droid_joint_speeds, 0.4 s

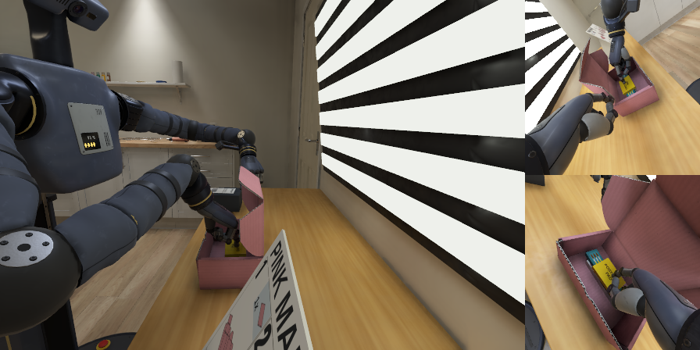R joints 52 35 -74 123 38 -82 52, 417 -46 61, -13 -7 -99, 87 47 -15, 0, tips 33 78 94, 29 110 121, 5 40 64, -10 37 59, -22 37 55. L joints 63 64 -72 105 110 -55 -50, 481 204 127, 2 -12 -99, -21 97 -12, 0, tips 33 -78 94, 29 -108 122, 6 -40 64, -10 -38 59, -22 -37 55. Torso joints 655. Base. Camera 523 -605 376, 1 98 -22, 100 -1 2

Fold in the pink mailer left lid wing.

[0.00, 0.00, 0.00, 0.00, 0.00, 0.00, 0.00, 1.00, 0.000, 0.000, 0.000, 0.000, 0.000, 0.000, 0.000, 0.000, 0.000, 0.000, 0.000, 0.000, 0.000, 0.000, 0.000, -0.07, 0.00, 0.00, 0.14, -0.07, 0.17, 0.11, 1.00, 0.000, 0.000, 0.000, -0.001, -0.004, 0.000, 0.000, 0.000, 0.000, 0.000, 0.000, 0.000, 0.000, 0.000, 0.000, 0.000, 0.000, 0.000, 0.000]
